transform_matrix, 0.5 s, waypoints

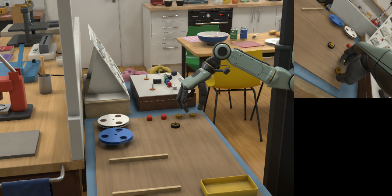R 260 -391 54, 0 0 -100, 60 -80 0, 40, tips 19 27 149, 31 86 150, 8 86 150, -13 48 80. Base. Camera 1725 138 656, -84 -43 -34, -45 89 -2
matrix: 0.802 0.598 0.001 0.260 0.598 -0.802 -0.004 -0.391 -0.001 0.004 -1.000 0.054; gripper: 0.040; thumb: 0.019 0.027 0.149; index: 0.031 0.086 0.150; middle: 0.008 0.086 0.150; ring: -0.013 0.048 0.080
base: 0.000 0.000 0.000

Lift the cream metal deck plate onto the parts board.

matrix: 0.801 0.599 -0.002 0.258 0.599 -0.801 0.001 -0.392 -0.001 -0.002 -1.000 0.074; gripper: 0.042; thumb: 0.019 0.024 0.149; index: 0.030 0.089 0.151; middle: 0.008 0.084 0.149
